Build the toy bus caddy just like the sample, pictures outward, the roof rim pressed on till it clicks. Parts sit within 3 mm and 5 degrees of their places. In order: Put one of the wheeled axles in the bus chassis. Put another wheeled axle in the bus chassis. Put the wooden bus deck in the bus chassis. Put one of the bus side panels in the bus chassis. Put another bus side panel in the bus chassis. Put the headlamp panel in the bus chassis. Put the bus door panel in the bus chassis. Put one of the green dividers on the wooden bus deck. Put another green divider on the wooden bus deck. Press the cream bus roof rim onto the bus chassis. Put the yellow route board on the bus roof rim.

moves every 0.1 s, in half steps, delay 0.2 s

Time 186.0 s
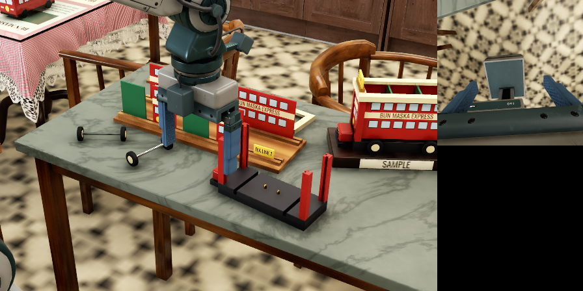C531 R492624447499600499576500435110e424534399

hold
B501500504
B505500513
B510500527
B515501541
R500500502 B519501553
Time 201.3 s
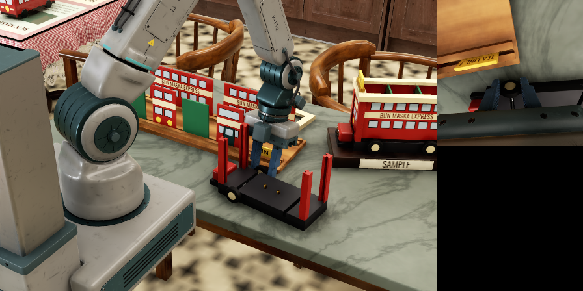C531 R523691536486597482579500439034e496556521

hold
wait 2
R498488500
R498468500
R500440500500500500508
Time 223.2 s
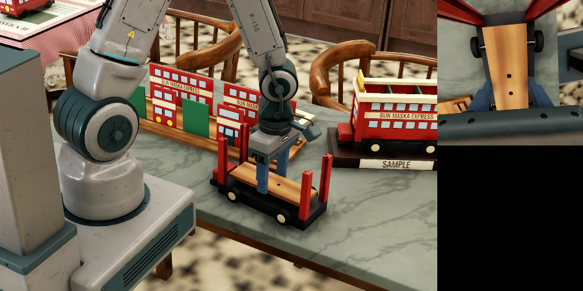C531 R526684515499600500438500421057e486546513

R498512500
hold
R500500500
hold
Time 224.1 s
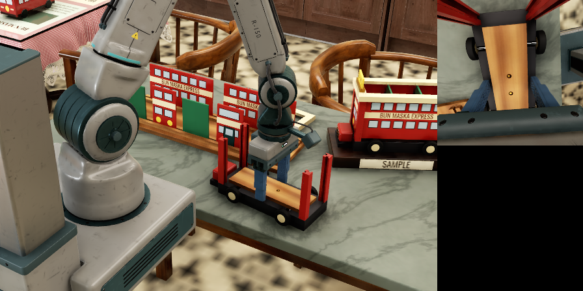C531 R526687515499600500439500421072e488548514

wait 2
R500490500
R500470500
R500442504500500500460
R499414512502498502500
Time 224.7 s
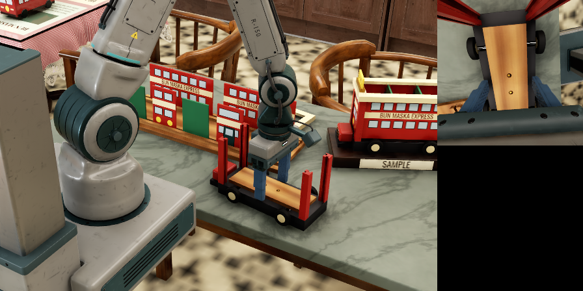C531 R526684515499600500438500421072e485546513

R496402528504496504500
R495404546504496504500
R494420568504496504500
R493438588504494506500
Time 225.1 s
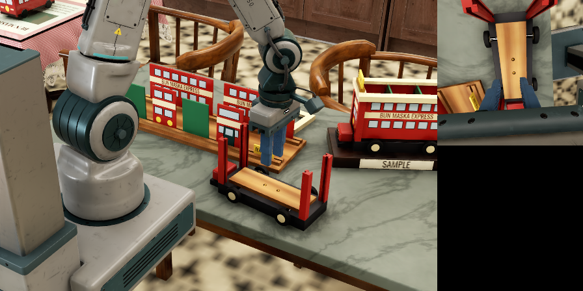C531 R525665520498600503440501420032e470539506

R492458600504494506500
R492474608504494506500
R492486610504494506500
R491494612506494508500
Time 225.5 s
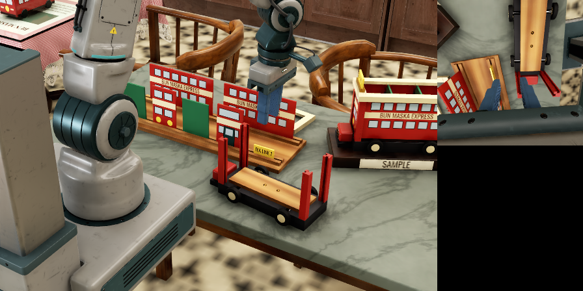C531 R523655540493600505443500418032e467539508

R491500612506494508500
R491500612506494506500
R490506610504494504500
R492514604504496504500
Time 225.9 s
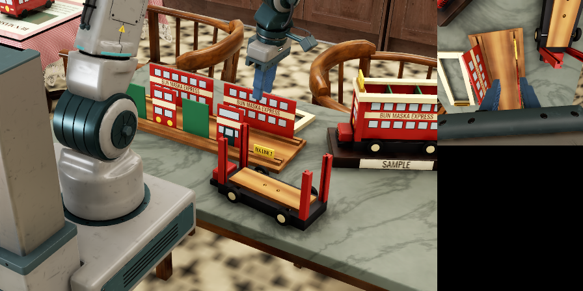C531 R521654564488599507447500415032e470543519

R493524584504498504500
R497530550
R499524520
R500512506502498500500
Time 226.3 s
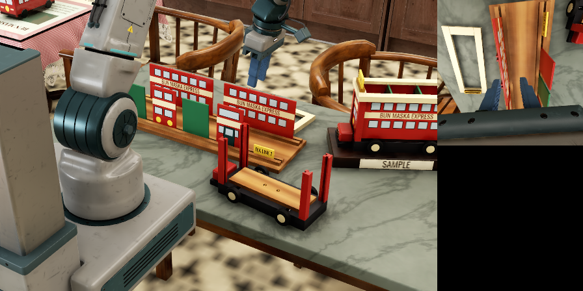C531 R519658582485599508449499414032e473549530

hold
hold
hold
R500508500
R500524500
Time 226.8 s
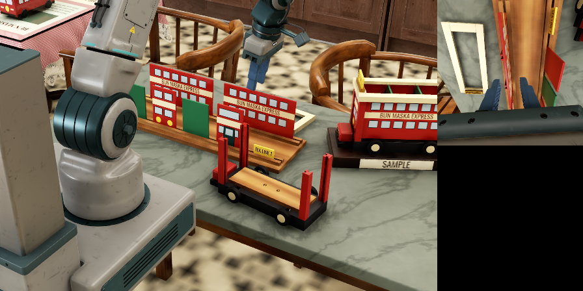C531 R519660583485598509450500414032e474550531

R500540500
R502552500
R502550500
R500536500
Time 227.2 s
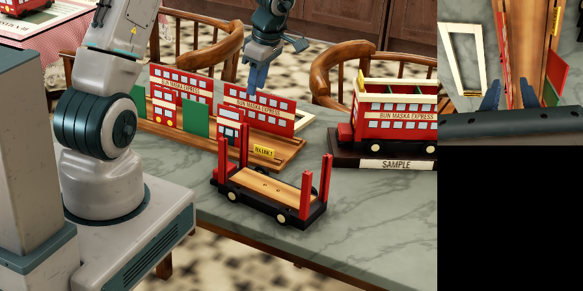C531 R519666583485598509450500414032e477553534

R498520500
hold
R500502500500502500468
hold
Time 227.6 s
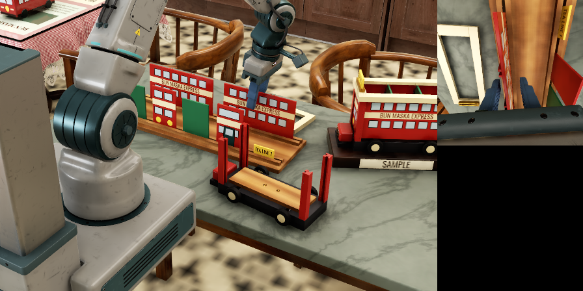C531 R519673583485598509450500414032e478555536

hold
hold
hold
hold
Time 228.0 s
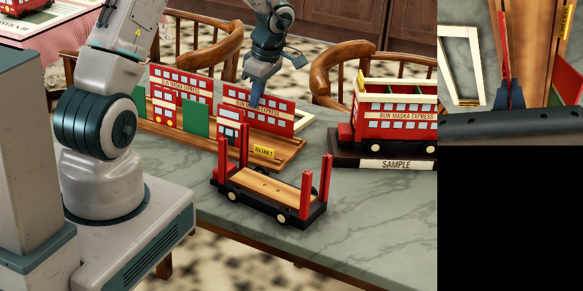C531 R519673583485598509449500414003e478555536

R500490500
R500472500
R500444496
R501416490
R499398480500502500500
R498396466500504500500
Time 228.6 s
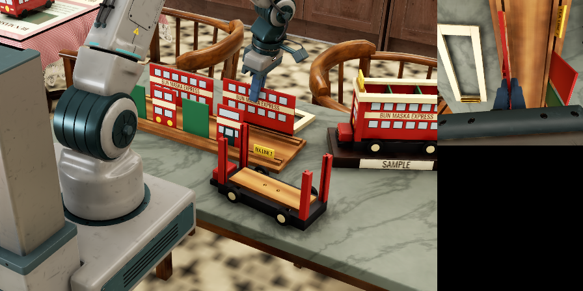C531 R519665582485598509449500414003e475550531

R499408448500504500500
R500420430500504500500
R499436414498504502500
R498452402498506502500
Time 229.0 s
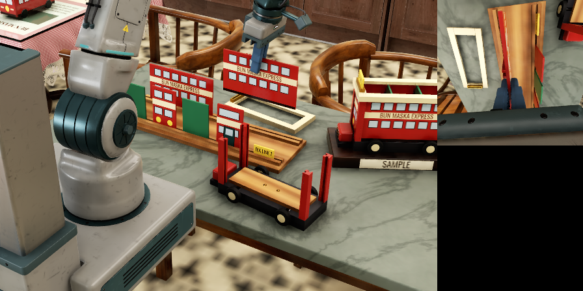C531 R519644574486598510447501415003e467542517

R498470396500506500500
R496484392500504500500
R496492392498504500500
R498498392498504500500
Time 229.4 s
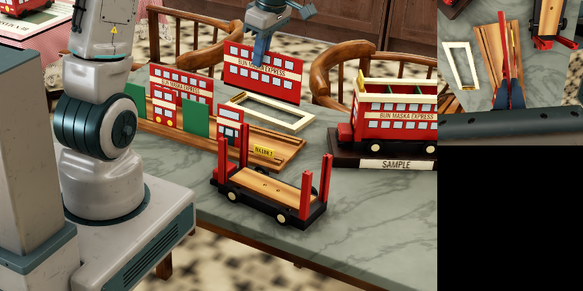C531 R519635553486598511443501418003e461536501

R499500390498504500500
R499500390500504502500
R498506394500504500500
R498516398498504500500
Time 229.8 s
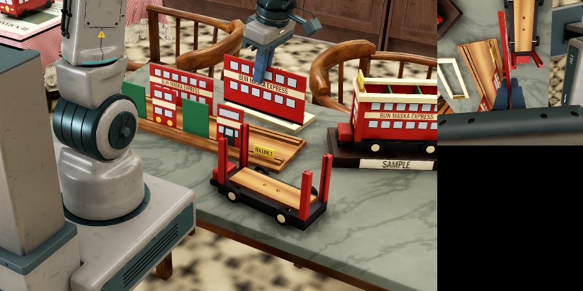C531 R518634529486598511441501419003e456534489

R497522418
R499528450
R499524478
R500512494500502500500
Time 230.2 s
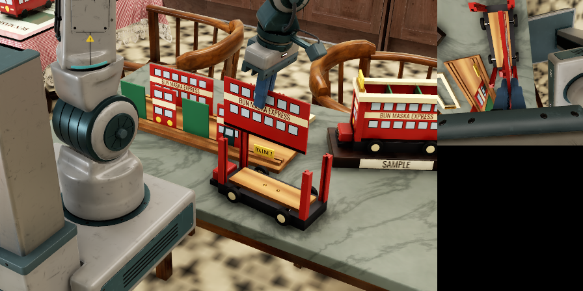C531 R518638510486598511439500421003e454534484

hold
hold
hold
R500504502
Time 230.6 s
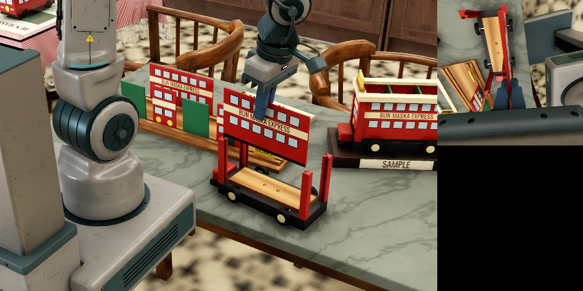C531 R518640508486598511438500421003e454534485

R500510502
R502510500
hold
R500500500
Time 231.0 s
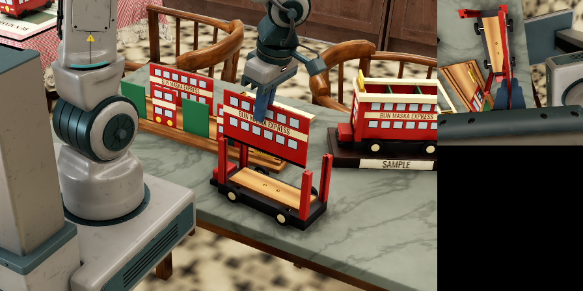C531 R518642509486598511439500421003e455534486

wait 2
R500502500
R500504500
R500508500
R500512500
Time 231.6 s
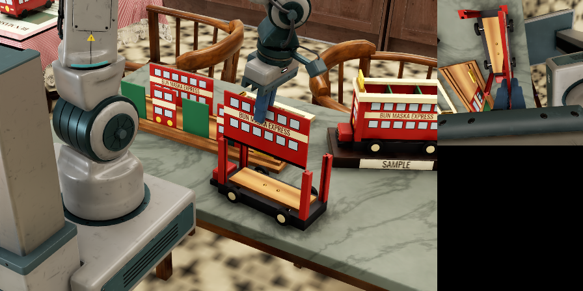C531 R518642509486598511438500421003e455534486

R500510500
hold
hold
R500500500
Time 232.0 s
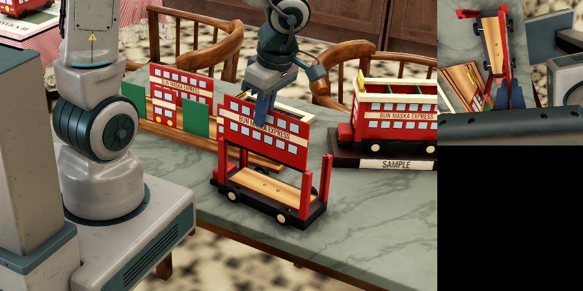C531 R518644509486598511439500421003e457534487

hold
R500510500
R500526500
R500544500
R500558500
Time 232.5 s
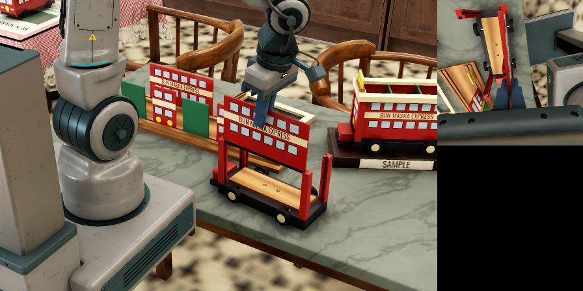C531 R518646509486598511439500421003e458534489

R500566500
R500568500
R500562500
R500550500
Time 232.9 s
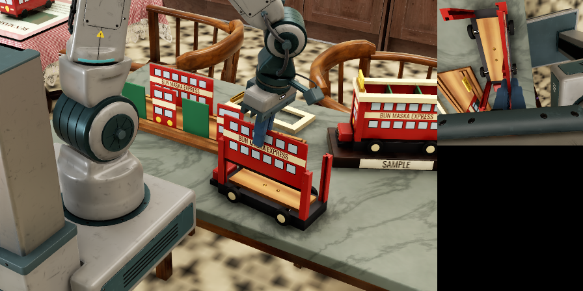C531 R518659509486598511438500421003e467537498

R500536500
R500524500
R500512500
R500504500
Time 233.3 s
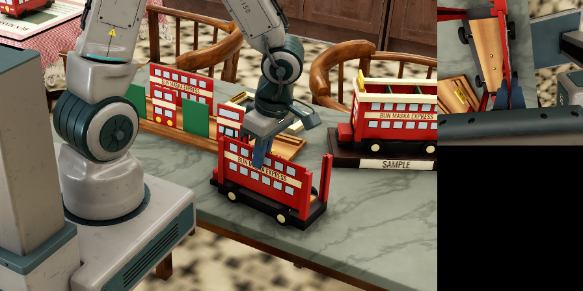C531 R518669509486598511438500421003e474539503

hold
hold
R500502500500500500527
hold
hold
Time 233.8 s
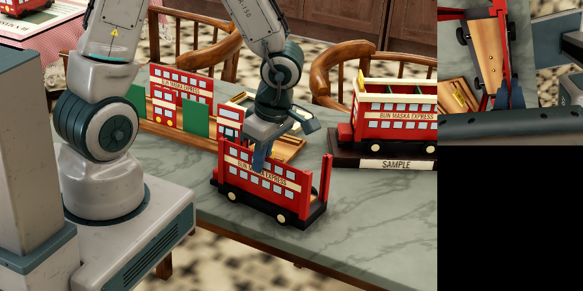C531 R518669509486598511438500421003e474539503

hold
hold
hold
R500488500
R500470500
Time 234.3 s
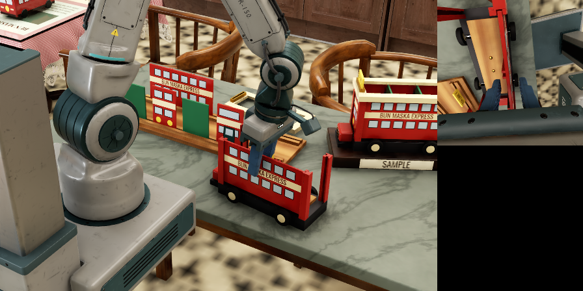C531 R518670509486598511438500421030e475539503

R500450502
R498432504
R489432523500498500505
R475450553
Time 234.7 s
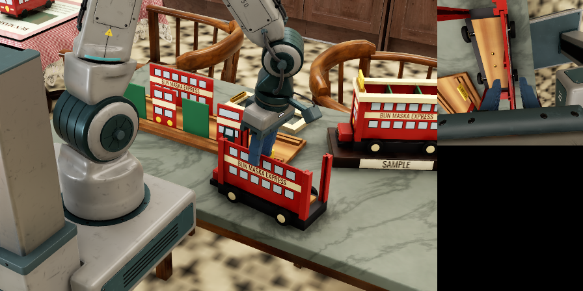C531 R518660509486598511438501421030e466536497

R465472578
R461488592500498502497
R458496596500496502500
R456498598500496500500
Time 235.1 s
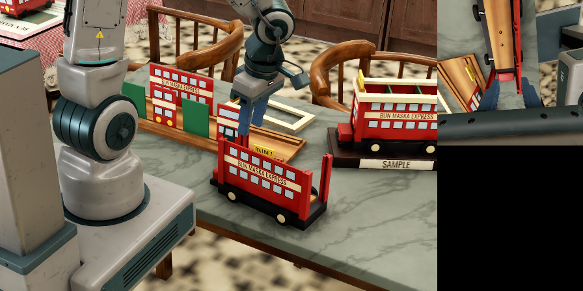C531 R511653524486598511440500420032e459535493

R456500598500496500500
R456500598502496500500
R456500598502496500500
R456500596502496500500
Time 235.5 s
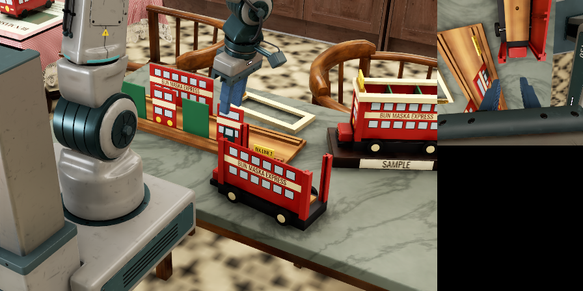C531 R502652544486598510442500418032e458535499

R456500596500496500500
R458500598500496500500
R456500598502496500500
R456500598502496500500
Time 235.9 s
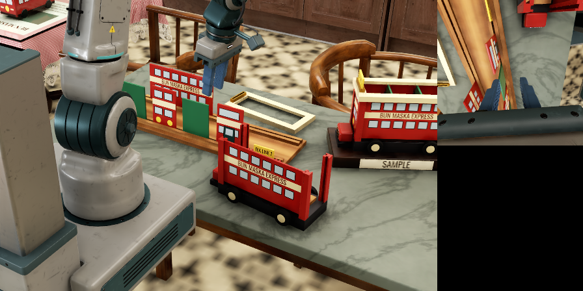C531 R493652565486599509444500417032e458537508

R458500596502496500500
R458500598
R456500598500496500500
R456502596500496500500
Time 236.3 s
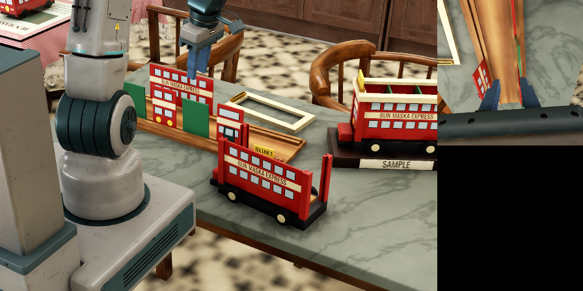C531 R483652585485599509447500415032e457541520

R458510594
R461522588502498500500
R470532568
R482536539502498500500
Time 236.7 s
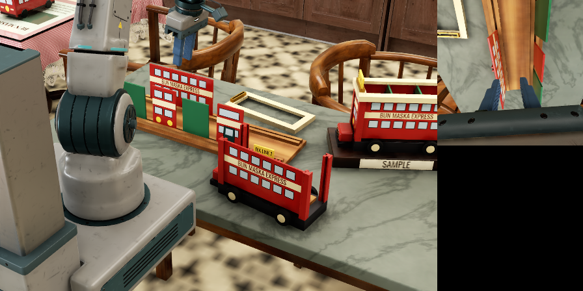C531 R474655605485599508449500414032e456547533

R493526514
hold
R500502500
R502500500
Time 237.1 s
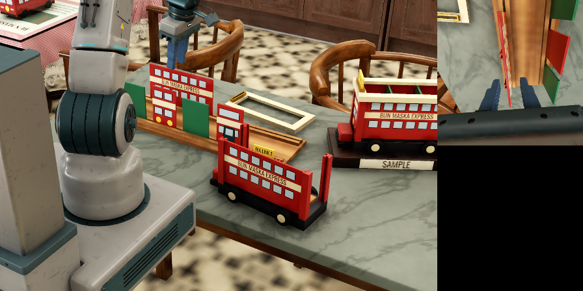C531 R471660611485598509449500414032e456551539

hold
R502508500
R502524500
R502542500
R502552500
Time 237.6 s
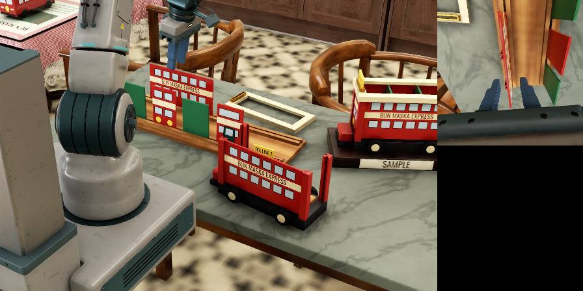C531 R472661611485598509449501414032e456551540

R502548500
R502536500
R500520498
R500508500
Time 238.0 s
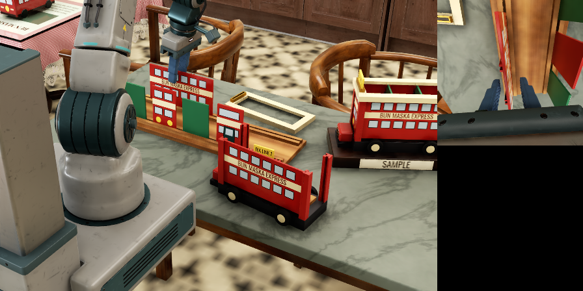C531 R472672611485598509449500414032e458555544

R500502500500500502468
hold
hold
hold
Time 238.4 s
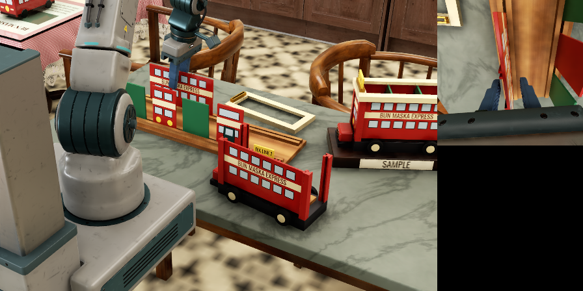C531 R472673611484598509449500414009e458556545

hold
hold
R498480498
R498458496500496500500
R505424490500478500500
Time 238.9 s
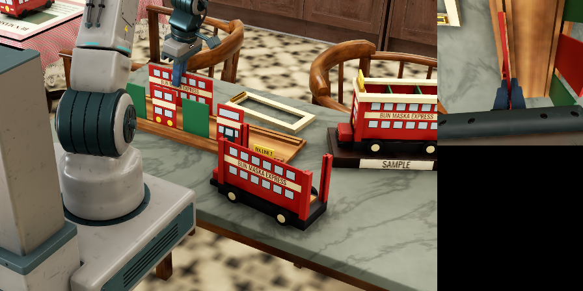C531 R472673611484598509449500414003e458555544

R511398481500456500500
R524390463500438500500
R533400444500428500500
R542418432498424500500
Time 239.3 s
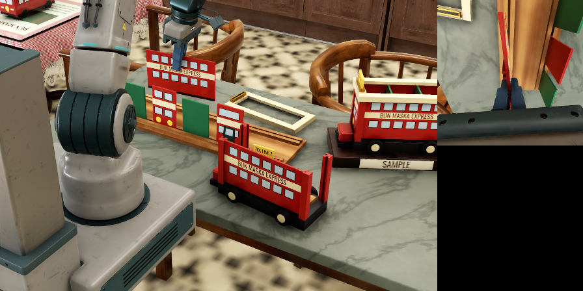C531 R475653606483598505476500403003e458548534

R546436427498422500500
R551454423498422500500
R553468419498422500500
R553478419498422500500
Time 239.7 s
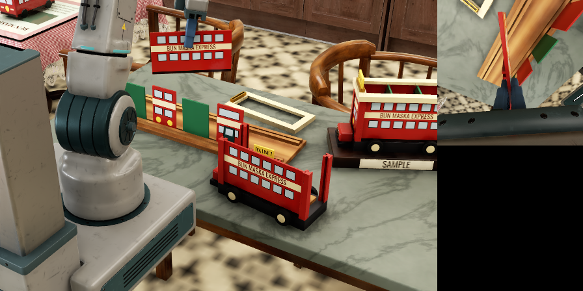C531 R483639594483598496524500403003e461542522

R549484421498422500500
R551488421500422500500
R553490421500422500500
R555492421498422500500
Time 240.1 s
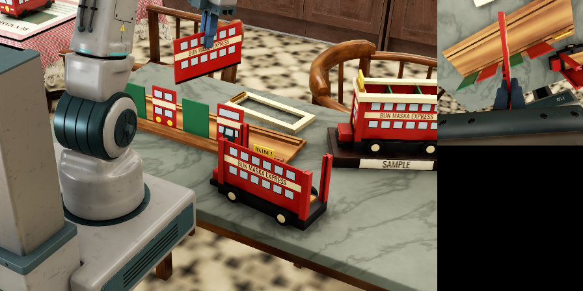C531 R494635577488598487573500432003e462539513

R555496421498422500500
R555498419500422500500
R557500417500422500500
R557500415500422498500
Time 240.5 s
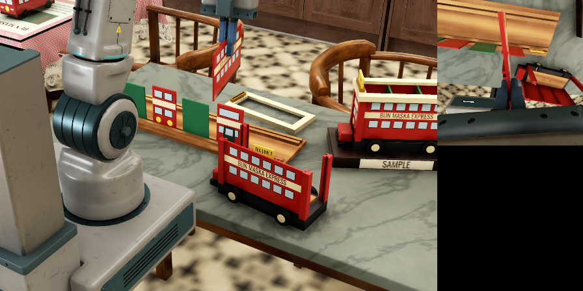C531 R506634561496598483598500483003e461537504

R559500415498422498500
R561498409498422498500
R564502406500424500500
R564510406500430500500
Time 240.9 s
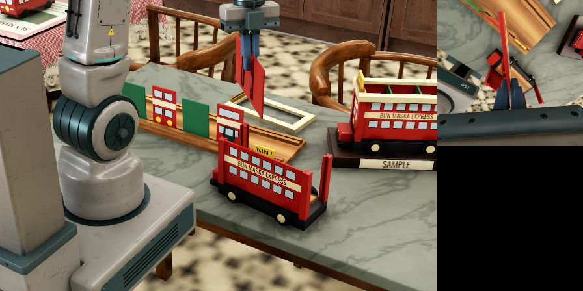C531 R518634543507598483592500539003e458535495

R559520415500440500500
R541526444498462500500
R522526473498482498500
R508518492
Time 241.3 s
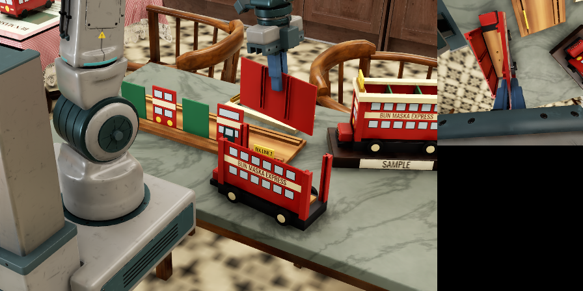C531 R530637525513598489564500576003e458534492

hold
hold
hold
hold
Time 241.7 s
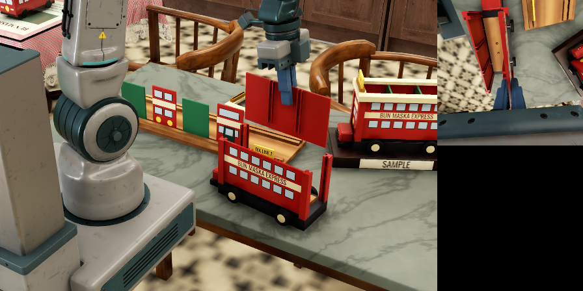C531 R532640523515598489561500579003e459534492

R500504500
R502510500
R504512500
R504510502
hold
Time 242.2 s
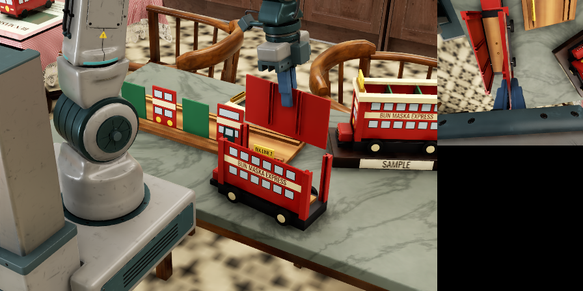C531 R533641523515598488561500579003e460535493

hold
hold
R500502498
R500504498
R500508498
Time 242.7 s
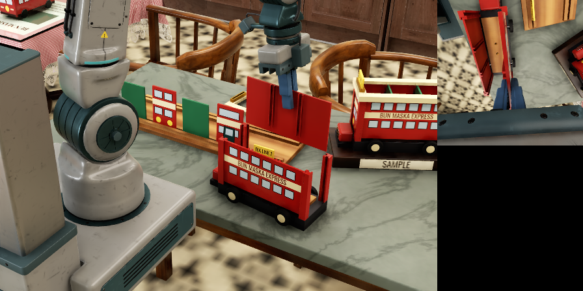C531 R533642523515598489561500579003e460535493

R500512500
R500512500
hold
hold
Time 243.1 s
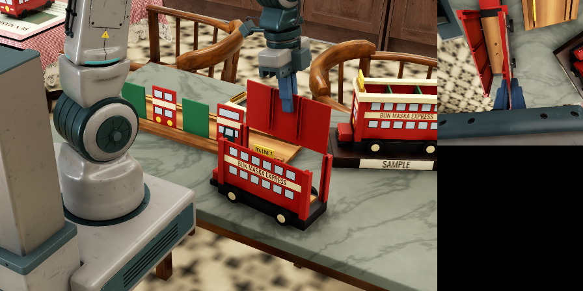C531 R533644523515598489561500579003e461535494

hold
R500510500
R500526500
R500544500
R500558500
